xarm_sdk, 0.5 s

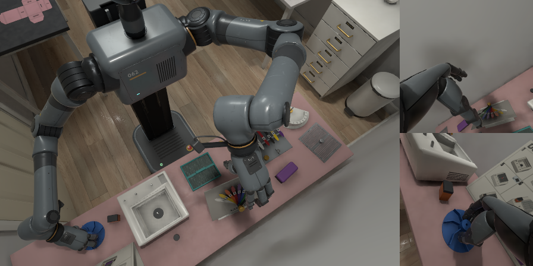R 413 -518 24, 0 0 -100, 86 52 0, 32, tips 17 22 124, 26 70 125, 6 71 124, -13 40 67. L 591 12 462, 0 0 -100, -100 0 0, 96, tips 17 13 122, 29 -106 123, 6 -107 125, -18 -107 121. Base. Camera 612 -144 1043, -31 23 -92, 54 84 3
right.set_servo_cartesian([413.2, -517.5, 24.0, 179.9, -0.1, 121.1])
right.set_gripper_position(280)
right.move_thumb(17.0, 22.3, 123.8)
right.move_index(25.6, 70.2, 124.9)
right.move_middle(5.6, 70.7, 124.5)
right.move_ring(-13.1, 40.1, 66.5)
left.set_servo_cartesian([590.5, 11.9, 461.6, 180.0, 0.0, -90.0])
left.set_gripper_position(850)
left.move_thumb(16.8, 12.6, 122.0)
left.move_index(29.1, -106.0, 123.5)
left.move_middle(5.6, -106.9, 124.6)
left.move_ring(-18.0, -107.0, 121.0)
base.move(0.0, 0.0, 0.0)

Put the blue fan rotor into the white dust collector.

right.set_servo_cartesian([413.1, -517.6, 23.9, 179.9, -0.1, 121.1])
right.set_gripper_position(58)
right.move_thumb(18.7, 42.5, 119.3)
right.move_index(24.2, 54.7, 122.3)
right.move_middle(5.6, 59.2, 122.0)
right.move_ring(-13.1, 40.1, 63.5)
